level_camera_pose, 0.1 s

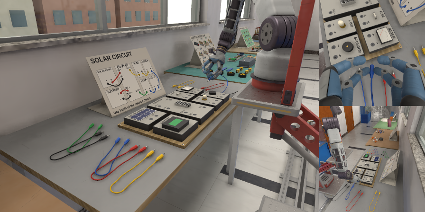R 285 339 1303, -43 84 -33, -61 -1 79, 23, tips 18 -20 130, 18 19 130, -18 11 144, -18 -12 145. Base. Camera 451, 0 37 93, 100 1 0
R571585576457584467439499579023t500500500i500500500m500500500r500500500 B500500500

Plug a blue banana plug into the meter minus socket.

R568585573468591475439500579023t500499500m500491497r500508497
